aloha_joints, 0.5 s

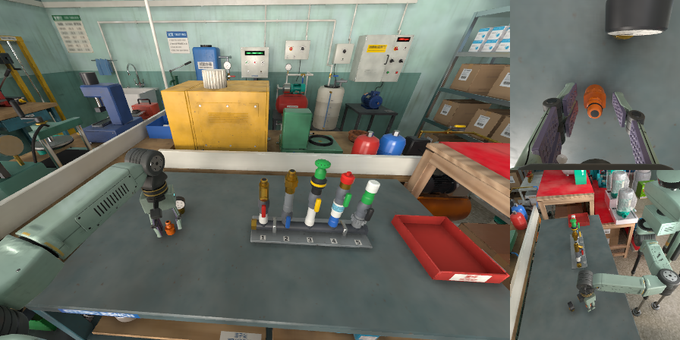R joints -83 97 83 97 82 97 146, 657 293 30, 0 0 -100, 34 -94 0, 48. Torso joints 617. Base. Camera 245 2 517, 84 1 -54, 2 -100 0
[-1.449, 1.687, 1.444, 1.690, 1.435, 1.685, 2.542, 0.40, 0.617, 0.000, 0.000, 0.000]

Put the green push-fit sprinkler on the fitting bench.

[-1.431, 1.790, 1.338, 1.642, 1.325, 1.785, 2.535, 0.40, 0.617, 0.000, 0.000, 0.000]
